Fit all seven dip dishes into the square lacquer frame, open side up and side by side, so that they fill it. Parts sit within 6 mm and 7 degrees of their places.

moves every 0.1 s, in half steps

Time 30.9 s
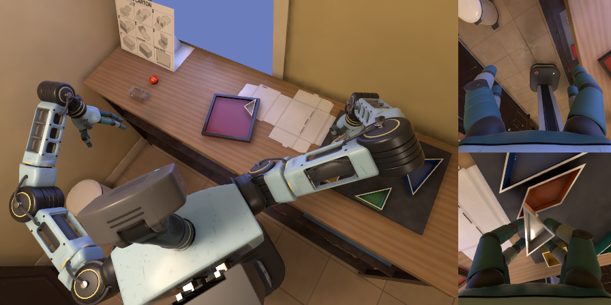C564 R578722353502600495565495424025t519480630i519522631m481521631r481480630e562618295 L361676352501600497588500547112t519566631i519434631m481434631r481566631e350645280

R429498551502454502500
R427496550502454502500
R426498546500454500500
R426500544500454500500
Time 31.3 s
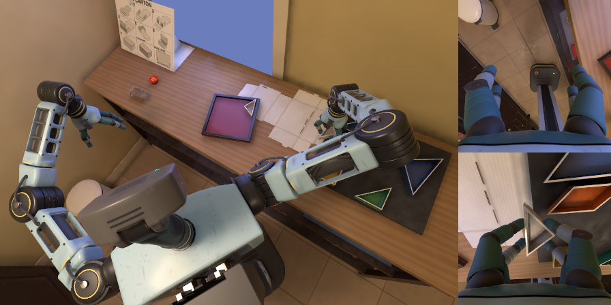C564 R566721363503600496583496445025t519480630i519522631m481521631r481480630e563620301 L361676352501600497588500547112t519566631i519434631m481434631r481566631e350645280

R424500544500454500500
R424500544502454502500
R421500540502454502500
R421500538502454502500
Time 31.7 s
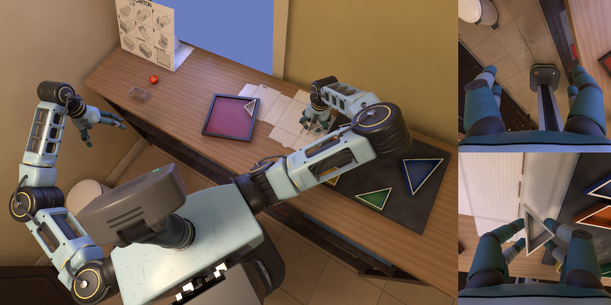C564 R553722371504600497595496469025t519480630i519522631m481521631r481480630e563624307 L361676352501600497588500547112t519566631i519434631m481434631r481566631e350645280

R418498535500454502500
R418498535500454500500
R418498533500454500500
R420500530502454500500
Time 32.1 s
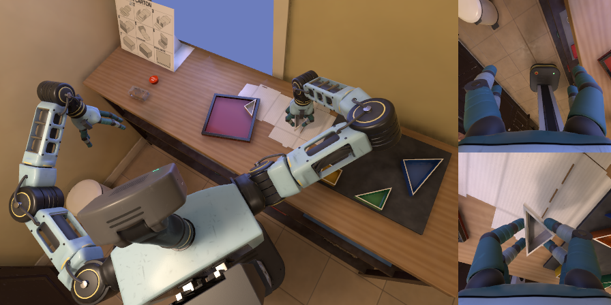C564 R539722378504600498600495497025t519480630i519522631m481521631r481480630e564630315 L361676352501600497588500547112t519566631i519434631m481434631r481566631e350645280

R419500528502454502500
R419500524502454502500
R417500525500454502500
R416500523500454500500
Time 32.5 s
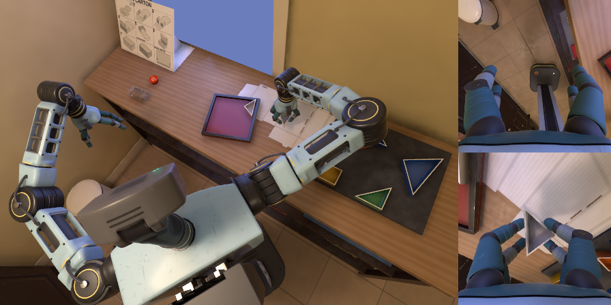C564 R525722383505600499597496524025t519480630i519522631m481521631r481480630e563640322 L361676352501600497588500547112t519566631i519434631m481434631r481566631e350645280

R416502523500454500500t500513496
R416502521502454502500
R416504519502456502500
R413504515502454502500e458606545
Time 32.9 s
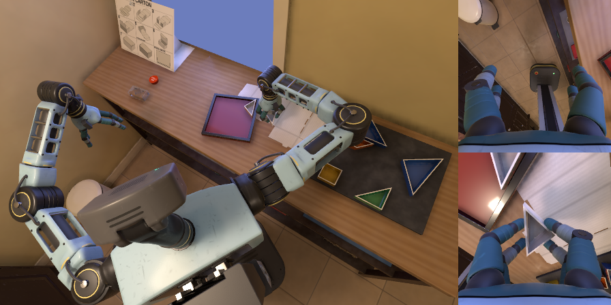C564 R511723388504600500587496549025t519480631i519522631m481521631r481480631e561657329 L361676352501600497588500547112t519566631i519434631m481434631r481566631e350645280

R413506511500454500500e448596546
R412504509500454500500
R414506507500454500500
R416504507502454500500
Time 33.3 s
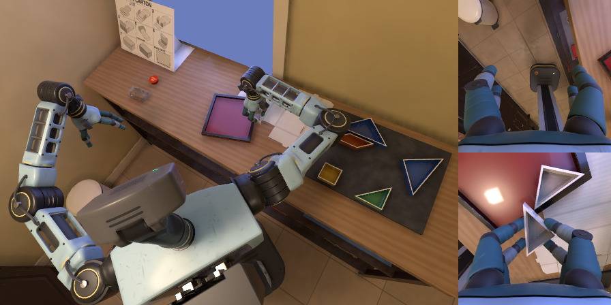C564 R496724390504600501570497571025t519480631i519522631m481520631r481480631e552671337 L361676352501600497588500547112t519566631i519434631m481434631r481566631e350645280

R416506507502454500500
R418506504502454500500
R421508502500456500500
R427510499500458502500
